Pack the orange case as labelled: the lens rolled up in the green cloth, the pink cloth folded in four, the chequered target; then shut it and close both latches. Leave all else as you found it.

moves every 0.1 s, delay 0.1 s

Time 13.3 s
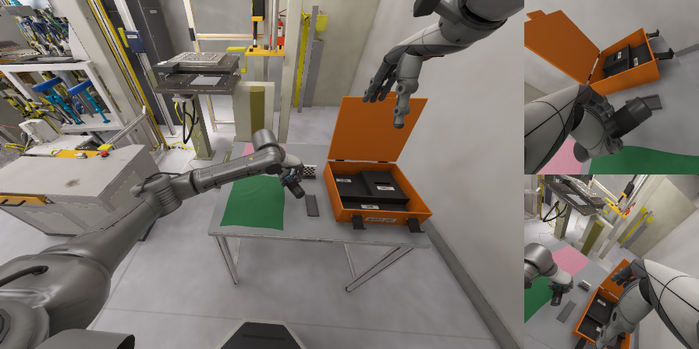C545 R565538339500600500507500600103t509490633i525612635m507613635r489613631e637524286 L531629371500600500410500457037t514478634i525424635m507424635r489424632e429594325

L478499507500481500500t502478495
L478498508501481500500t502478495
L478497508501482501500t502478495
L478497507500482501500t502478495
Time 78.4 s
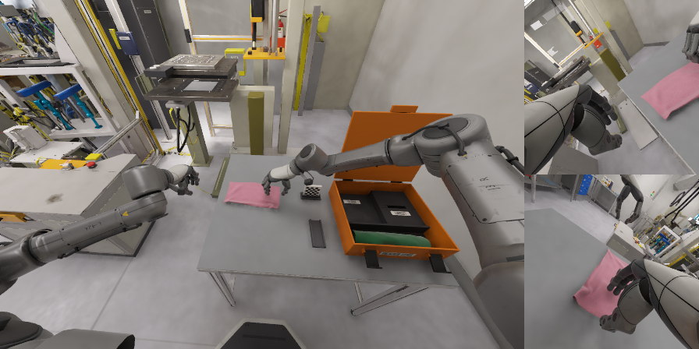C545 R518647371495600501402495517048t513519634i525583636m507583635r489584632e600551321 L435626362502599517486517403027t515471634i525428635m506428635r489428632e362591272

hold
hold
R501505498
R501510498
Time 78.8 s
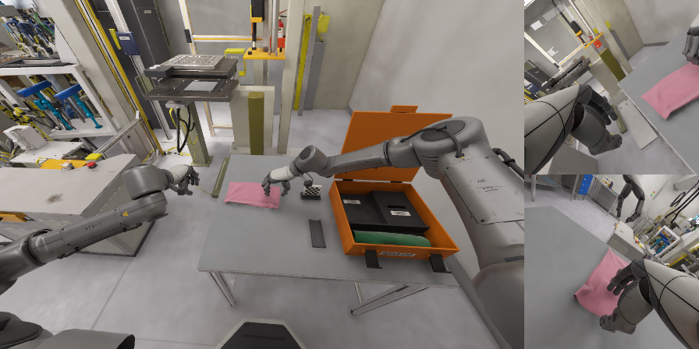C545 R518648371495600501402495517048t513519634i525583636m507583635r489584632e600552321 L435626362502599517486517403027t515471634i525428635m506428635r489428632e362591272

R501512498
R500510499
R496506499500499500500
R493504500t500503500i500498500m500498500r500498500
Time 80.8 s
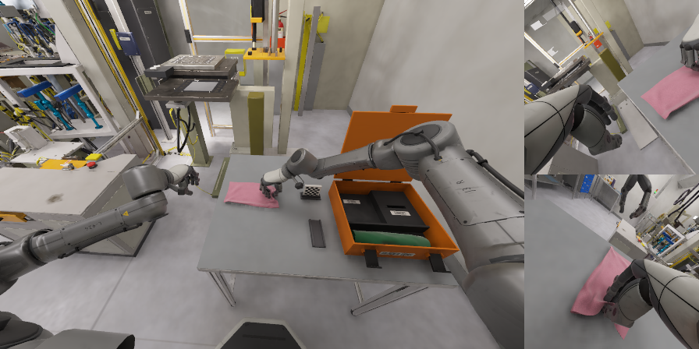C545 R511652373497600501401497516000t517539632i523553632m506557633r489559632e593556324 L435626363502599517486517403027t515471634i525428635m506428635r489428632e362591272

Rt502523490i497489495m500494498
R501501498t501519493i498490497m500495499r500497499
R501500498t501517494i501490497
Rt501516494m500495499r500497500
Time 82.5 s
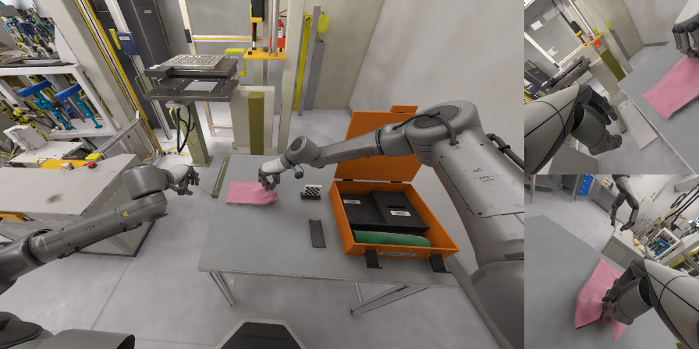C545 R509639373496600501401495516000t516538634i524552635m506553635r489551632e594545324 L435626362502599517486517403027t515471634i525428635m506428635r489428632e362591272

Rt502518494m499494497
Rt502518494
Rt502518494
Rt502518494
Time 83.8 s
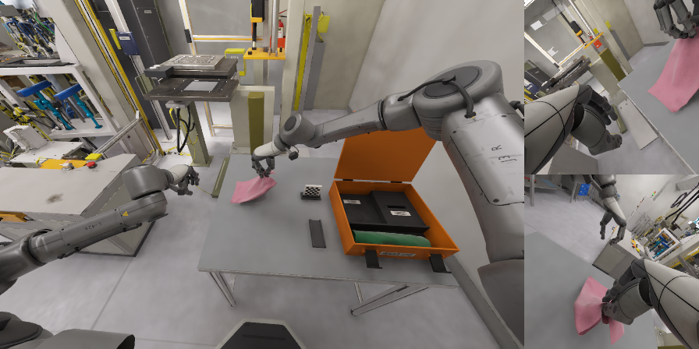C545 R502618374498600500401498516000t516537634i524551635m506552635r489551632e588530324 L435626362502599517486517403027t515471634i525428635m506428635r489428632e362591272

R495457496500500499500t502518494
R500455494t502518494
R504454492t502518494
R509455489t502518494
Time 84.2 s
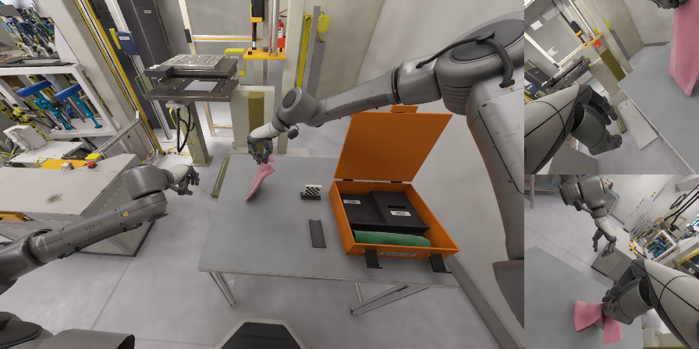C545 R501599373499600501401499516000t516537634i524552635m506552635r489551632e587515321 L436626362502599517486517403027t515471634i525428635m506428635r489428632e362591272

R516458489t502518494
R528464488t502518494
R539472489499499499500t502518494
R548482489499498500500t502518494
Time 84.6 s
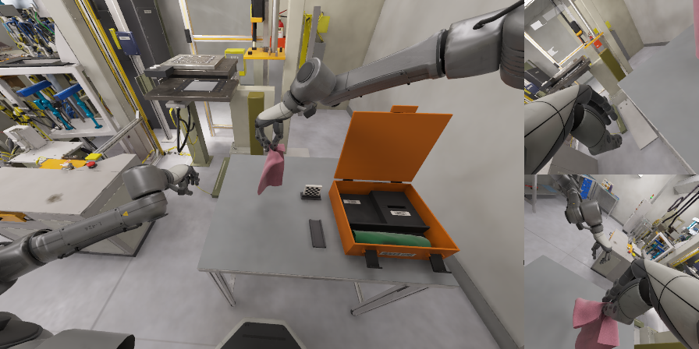C545 R510582368499600501401499516000t516537634i524552635m506552635r489551632e594503313 L436626362503599517486517403027t515471634i525428635m506428635r489428632e362591272

R553491488500498500500t502518494
R554494487500498500500t502518494
R553493486499498499500t502518494
R553493487499498499500t502518494
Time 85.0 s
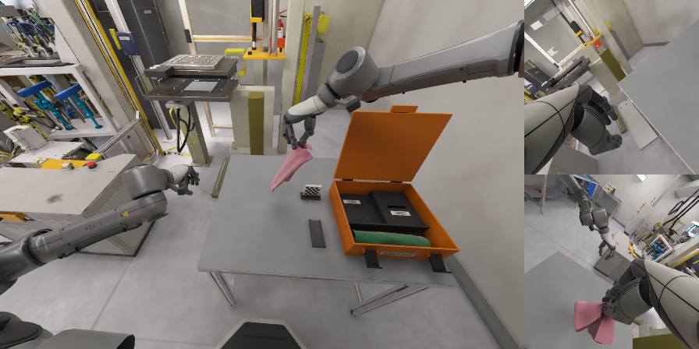C545 R531577363499600501401499514000t516537634i524552635m506552635r489551632e610501302 L435626362502599517486517403027t515471634i525428635m506428635r489428632e362591272

R553494490499498500500t502518494
R555495491499498500500t502518494
R557497492499497499500t502518494
R555498490t502518494
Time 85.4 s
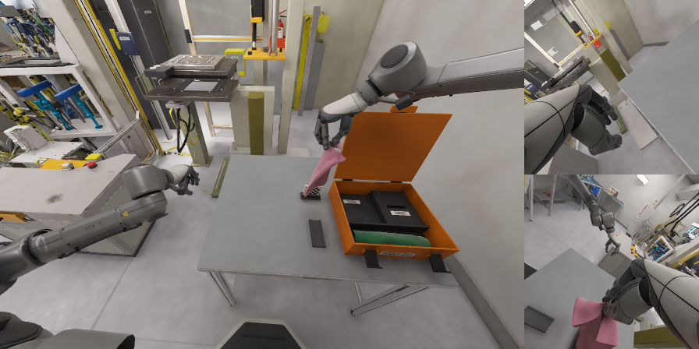C545 R555575358499600501401499511000t516537634i524552635m506552635r489551632e624503290 L435626363502599517486517403027t515471634i525428635m506428635r489428632e362591272

R552498488499498499500t502518494
R552497488t502518494
R553497490500498499500t502518494
R554498494t502518494
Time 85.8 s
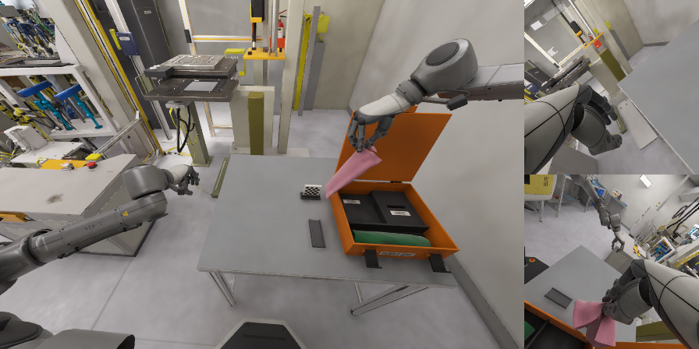C545 R577574354499600501400499508000t516538634i524552635m506552635r489551632e634506279 L435626363502599517486517403027t515471634i525428635m506428635r489428632e362591272

R554500497t502518494
R552503499t502518494e507506493
R549507499t502518494e505506496
R543510499t502518494
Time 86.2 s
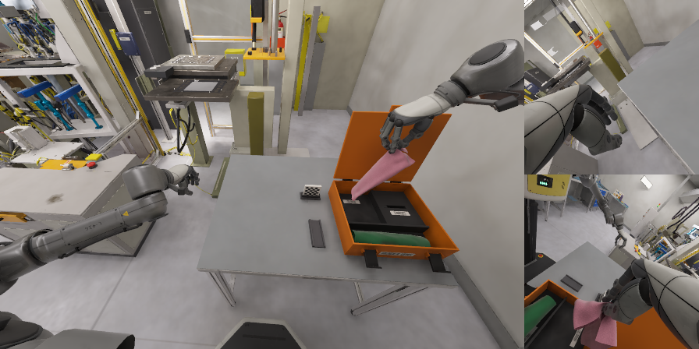C545 R600574353499600501400499507000t516538634i524552635m506552635r489551632e640510272 L435626363502599517486517403027t515471634i525428635m506428635r489428632e361591272

R535515498t502518494
R524520499t502518494e504515504
R514524500t502518494e503516506
R508524500t502518494
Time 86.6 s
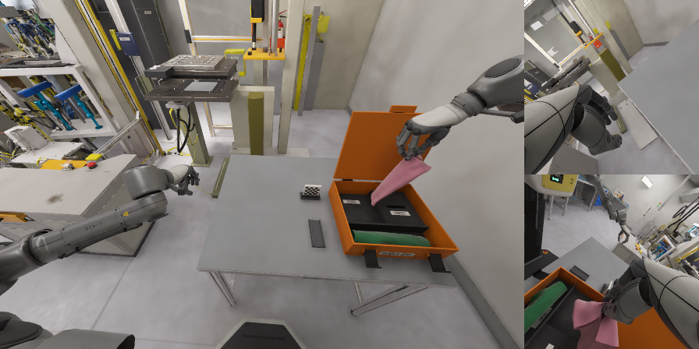C545 R613582353499600500400499507000t516538634i524552635m506552635r489551632e642514271 L435626363502599517486517403027t515471634i525428635m506428635r489428632e361591272

R505519500500500500500t502518494
R502510499t502518494
Rt502518494
Rt502518494
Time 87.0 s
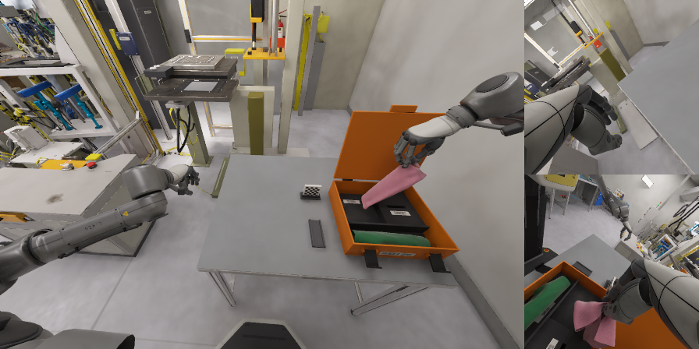C545 R615589353499600500400499507000t516538634i524552635m506552635r489551632e643518272 L435626363502599517486517403027t515471634i525428635m506428635r489428632e361591272

Rt502518494
Rt502518494
R500499499t502518494
R499499499t502518494
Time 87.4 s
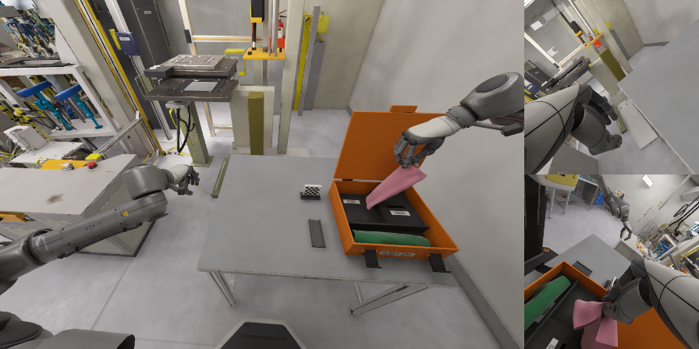C545 R615589353499600500400499507000t516538634i524552635m506552635r489551632e643518272 L435626363502599517486517403027t515471634i525428635m506428635r489428632e361591272

Rt502518494
Rt502518494
Rt502518494
Rt502518494
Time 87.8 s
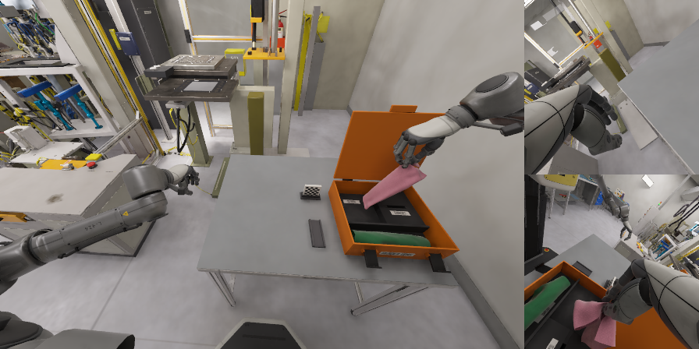C545 R615589353499600500400499507000t516538634i524552635m506552635r489551632e643518272 L435626363502599517486517403027t515471634i525428635m506428635r489428632e361591272

Rt502518494
Rt502518494
Rt502518494
Rt502518494
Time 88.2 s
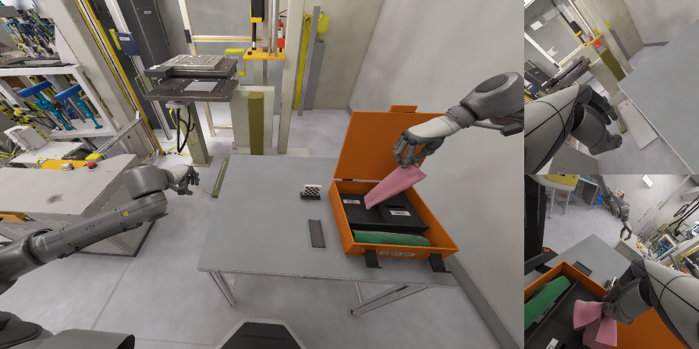C545 R615589353499600500400499507000t516538634i524552635m506552635r489551632e643518272 L435626363502599517486517403027t515471634i525428635m506428635r489428632e361591272

Rt502518494
Rt502518494
Rt502518494
Rt502518494
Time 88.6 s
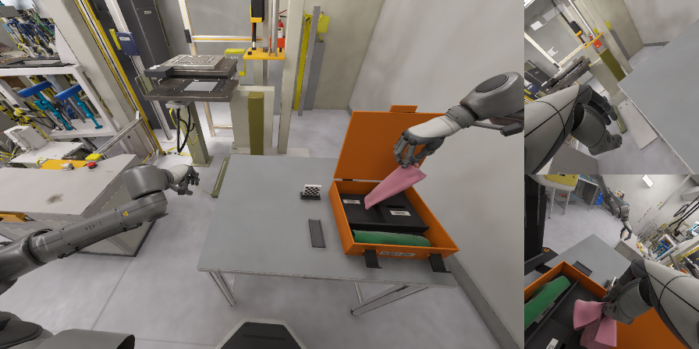C545 R615589353499600500400499507000t516538634i524552635m506552635r489551632e643518272 L435626363502599517486517403027t515471634i525428635m506428635r489428632e361591272

Rt502518494
Rt502518494
Rt502518494
Rt502518494
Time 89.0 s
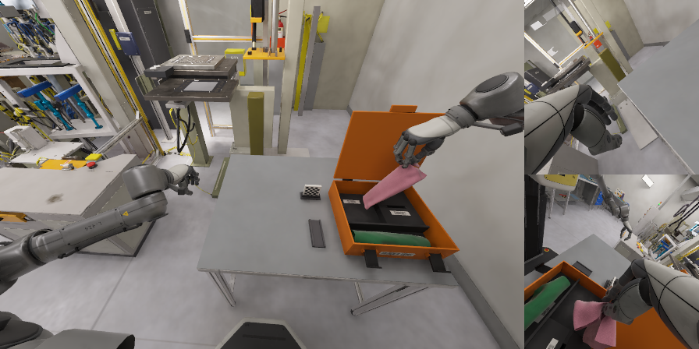C545 R615589353499600500400499507000t516538634i524552635m506552635r489551632e643518272 L435626363502599517486517403027t515471634i525428635m506428635r489428632e361591272

Rt502518494
Rt502518494
Rt502518494
Rt502518494
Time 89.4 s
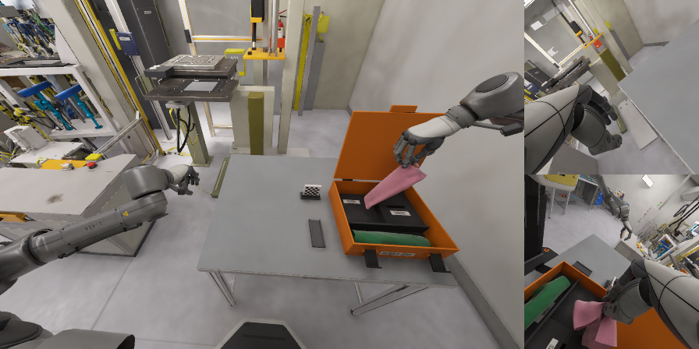C545 R615589353499600500400499507000t516538634i524552635m506552635r489551632e643518272 L435626363502599517486517403027t515471634i525428635m506428635r489428632e361591272

Rt502518494
Rt502518494
Rt502518494
Rt502518494
Rt502518494
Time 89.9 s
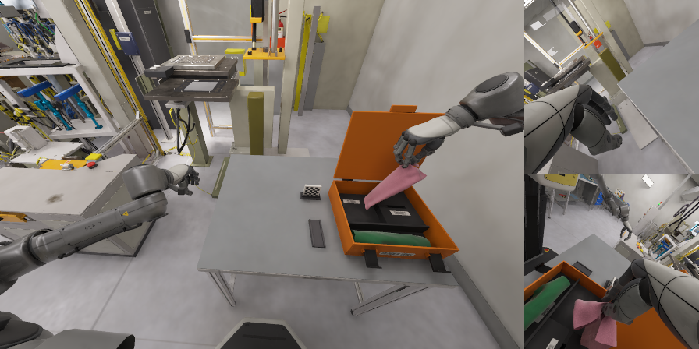C545 R615589353499600500400499507000t516538634i524552635m506552635r489551632e643518272 L435626363502599517486517403027t515471634i525428635m506428635r489428632e361591272

Rt502518494
Rt502518494
Rt502518494
Rt502518494
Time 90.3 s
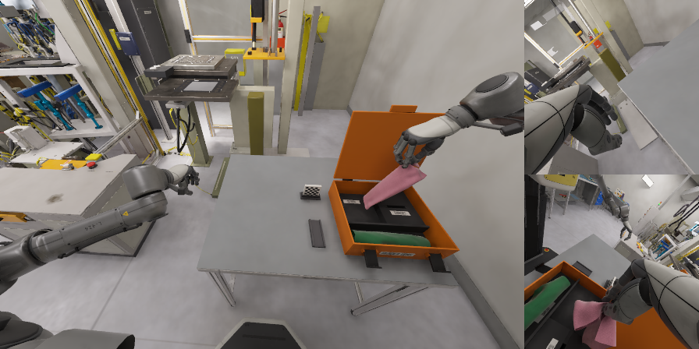C545 R615589353499600500400499507000t516538634i524552635m506552635r489551632e643518272 L435626363502599517486517403027t515471634i525428635m506428635r489428632e361591272

Rt502518494
R499498497t502518494
R497494493t502518494
R495490488t502518494
R495489486t502518494
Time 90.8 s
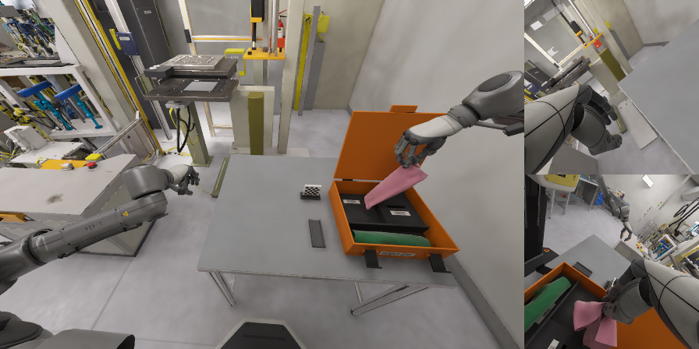C545 R615587351499600500400499507000t516538634i524552635m506552635r489551632e644517271 L435626363502599517486517403027t515471634i525428635m506428635r489428632e361591272

R495489486t502518494
R495490486t502518494
R496492487t502518494
R498495492t502518494
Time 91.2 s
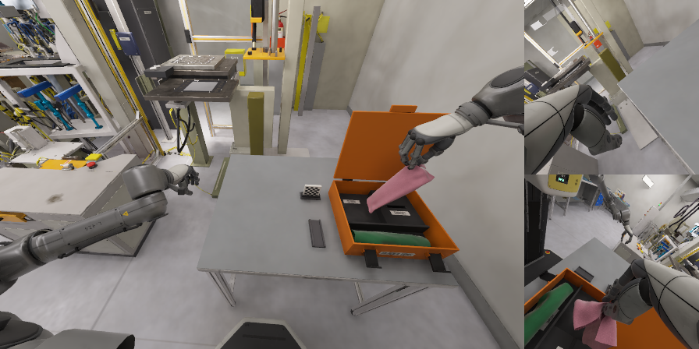C545 R613583345500600501400499507000t516538634i524552635m506552635r489551632e645516265 L435626363502599517486517403027t515471634i525428635m506428635r489428632e361591272

Rt502518494
Rt502518494
Rt502518494
Rt502518494
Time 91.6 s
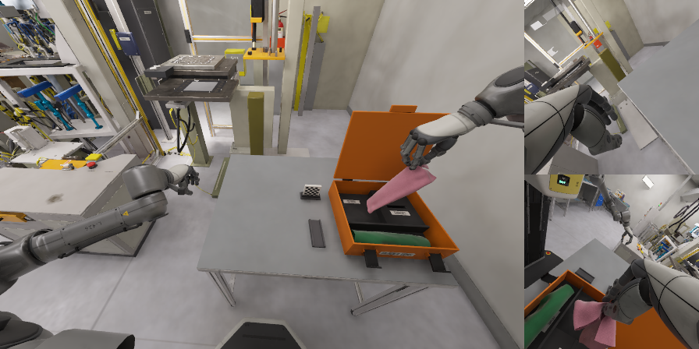C545 R612583344499600500400499507000t516538634i524552635m506552635r489551632e646515263 L435626363502599517486517403027t515471634i525428635m506428635r489428632e361591272

Rt502518494
Rt502518494
Rt502518494
Rt502518494
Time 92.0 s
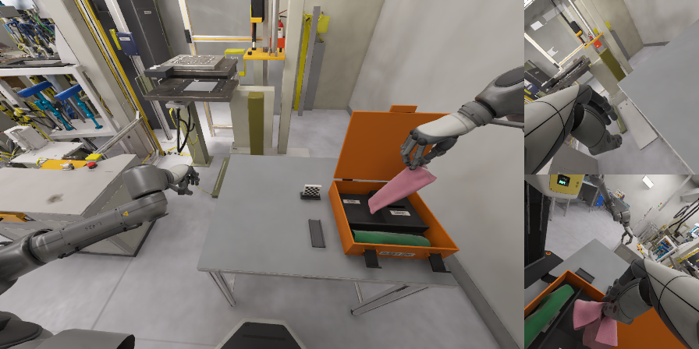C545 R612583344499600500400499507000t516538634i524552635m506552635r489551632e646515263 L435626363502599517486517403027t515471634i525428635m506428635r489428632e361591272

Rt502518494
Rt502518494
Rt502518494
Rt502518494
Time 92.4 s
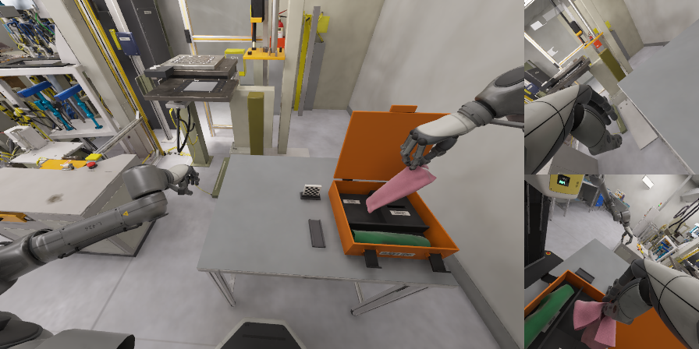C545 R612583344499600500400499507000t516538634i524552635m506552635r489551632e646515263 L435626363502599517486517403027t515471634i525428635m506428635r489428632e361591272

Rt502518494
Rt502518494
Rt502518494
Rt502518494
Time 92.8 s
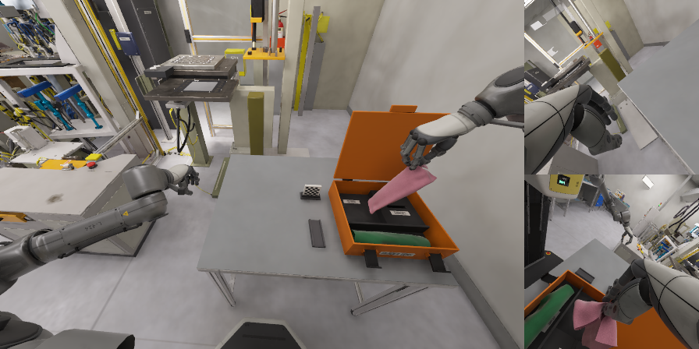C545 R612583344499600500400499507000t516538634i524552635m506552635r489551632e646515263 L435626363502599517486517403027t515471634i525428635m506428635r489428632e361591272

Rt502518494
Rt502518494
Rt502518494
Rt502518494
